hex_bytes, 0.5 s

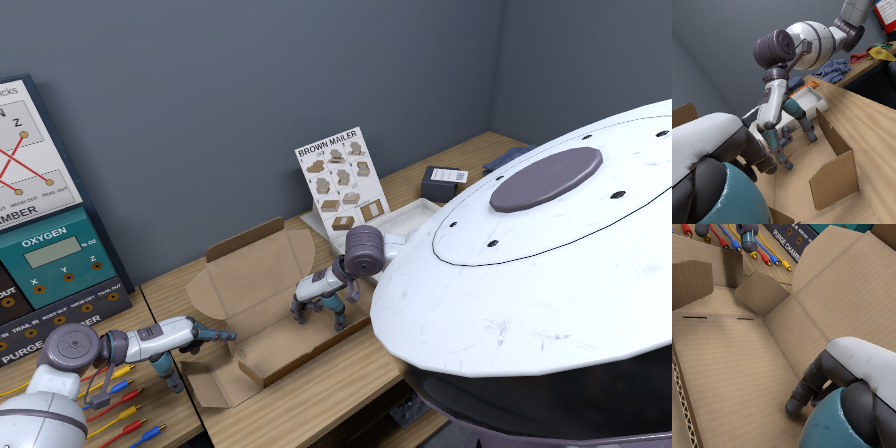R -109 786 714, -1 100 1, -96 -1 28, 49, tips 21 10 153, 21 105 155, 9 54 93. L -336 717 565, 30 93 23, -74 38 -56, 85, tips 21 14 152, 21 -129 153, 9 -54 93. Base. Camera 808, -5 57 82, 100 9 0

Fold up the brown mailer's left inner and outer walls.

8068017D080080080094C80080080080C80C7FF8008008007DC84898792881B813491800800800800800800800800800800800800
